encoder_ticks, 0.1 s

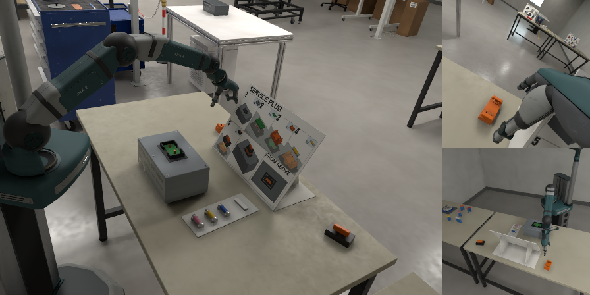R joints -50 51 61 29 20, 528 593 159, -12 18 -98, 83 56 0, 66, tips 16 -8 124, 15 101 125, 6 43 74. Torso joints 608. Base. Camera 660 -769 816, -8 84 -54, 98 15 9
1482,2626,2745,2382,2277,66,16,-8,124,15,101,125,6,43,74,608,0,0,2048

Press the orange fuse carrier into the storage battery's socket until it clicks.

1472,2729,2627,2395,2270,65,16,-8,124,15,102,124,6,44,74,608,0,0,2048
